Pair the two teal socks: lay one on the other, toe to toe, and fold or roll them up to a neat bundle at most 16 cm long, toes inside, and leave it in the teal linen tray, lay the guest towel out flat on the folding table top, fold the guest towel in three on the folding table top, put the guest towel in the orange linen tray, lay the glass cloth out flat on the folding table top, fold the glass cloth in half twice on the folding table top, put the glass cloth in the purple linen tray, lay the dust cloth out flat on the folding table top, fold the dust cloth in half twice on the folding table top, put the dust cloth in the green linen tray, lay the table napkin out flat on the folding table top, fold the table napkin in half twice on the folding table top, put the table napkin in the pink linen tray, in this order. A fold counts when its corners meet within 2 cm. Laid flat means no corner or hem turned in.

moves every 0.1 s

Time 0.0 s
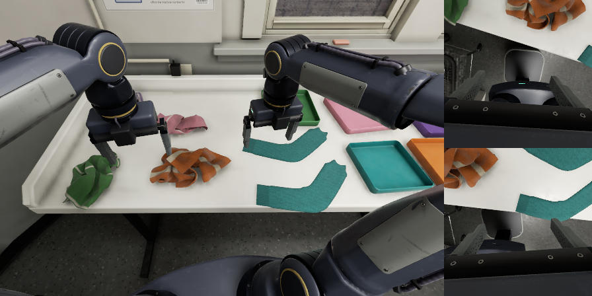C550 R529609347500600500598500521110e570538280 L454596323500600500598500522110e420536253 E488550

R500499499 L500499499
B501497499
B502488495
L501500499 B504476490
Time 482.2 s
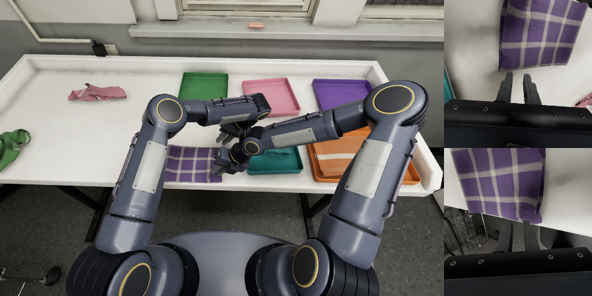C556 R493675340447585500585553500017e583577324 L497674374447585500415447500017e463598337 E500556

R501488499500500482500e466471497 L501488499499500481500
R501488499500500482500e468476497 L501488499499500482500
R501490499500500485500 L501489499500500485497
R501492500500500489500 L500492499500500489500e478498500
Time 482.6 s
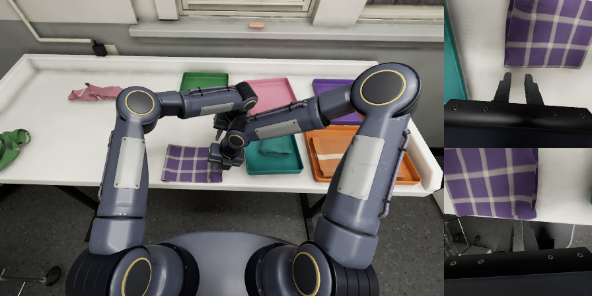C556 R494670340471596500596529500015e571567322 L498669374471596500404471500022e450592337 E500556

L500495499e488501500
hold
hold
hold
hold
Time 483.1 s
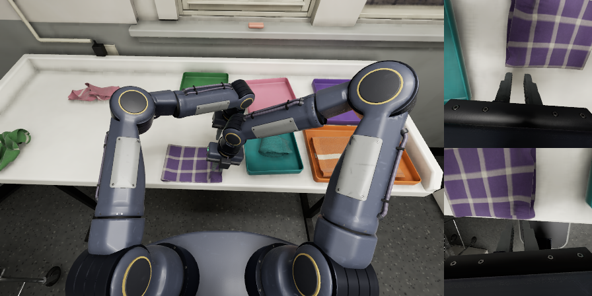C556 R494670341473596500596527500015e569565322 L498669374474596500404474500019e447592337 E500556

hold
R498500499501500498506 L490499501500499498500
R496500500501500496516 L480497503500499496504
R493501501500500495500 L467495505500499494500
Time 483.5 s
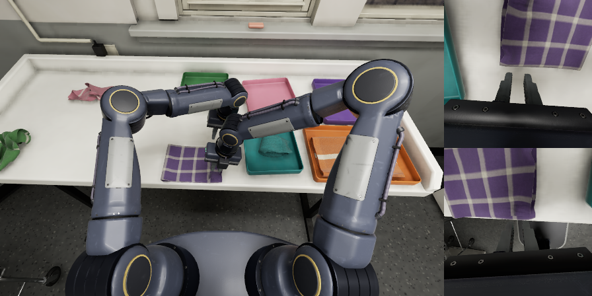C556 R493670341477597501597523500015e566565322 L492668375477597499403477499019e442591336 E500556

R493502502500501494526 L461494505501499492506
R492503503500501494500 L457493505501499492500e451496489
R492503502500500493517 L459493503500499492508
R492503503500500493500 L460494502500499492500
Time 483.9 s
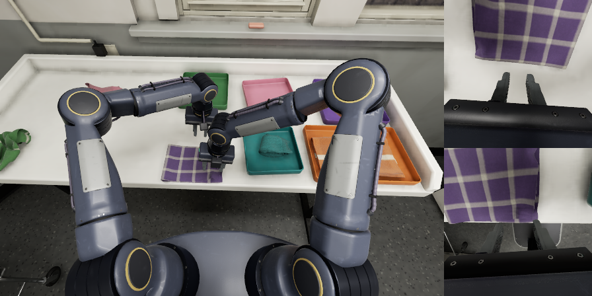C556 R490671342484599500599516499050e559566324 L478666377487599500401487498027e424589332 E500556

R491503503500500493510 L462496501500499492500
R491503503500501494500 L463496501500499492500
R491503503500501494508 L463497501500498493506e466503483
R490504503500500496500 L464498500500492495500
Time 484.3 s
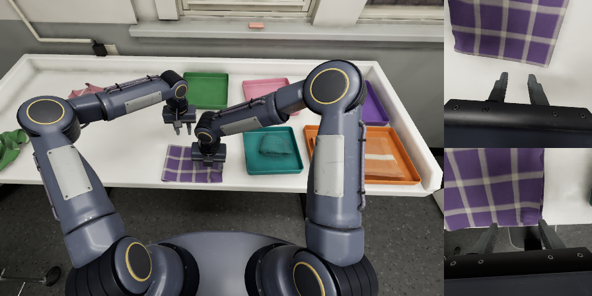C556 R486673344495600500600505498068e551567326 L460665378499600500400499495033e408588324 E500556

R489504504500500498508 L465499499500485498503
R488504505501500499500 L464499498500482500500
R487504506501500499508 L464499496500482500503
R486506505500500499500 L464499494500482500500e482497484
